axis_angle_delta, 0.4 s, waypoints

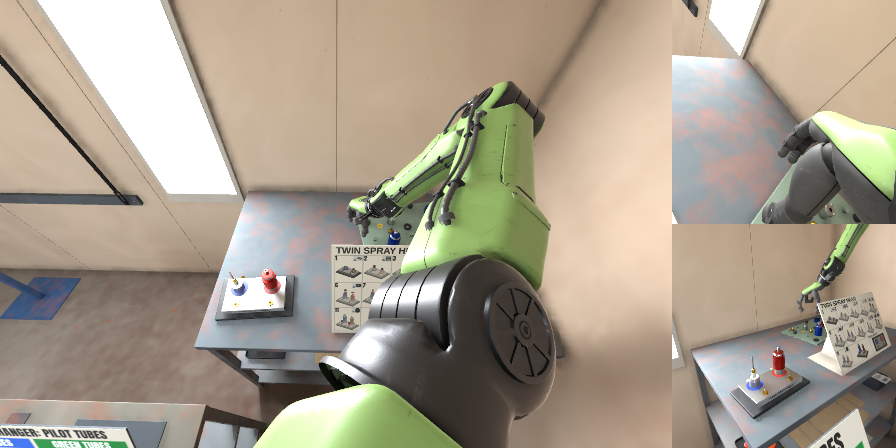R 372 -530 1042, -1 1 -100, 89 -46 -2, 59, tips 15 10 125, 24 83 125, 7 84 125, -10 40 66. Base. Head -52 50. Camera 97 -61 1691, 39 -51 -77, -79 -61 0

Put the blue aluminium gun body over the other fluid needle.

position: -5.2 -11.8 2.3; rotation: 0.02 0.03 1.00 28.2; gripper: 5.9; thumb: 0.0 -0.1 0.0; index: 0.0 0.0 0.0; middle: 0.0 0.0 0.0; ring: 0.0 0.0 0.0
base: 0.0 0.0 0.0
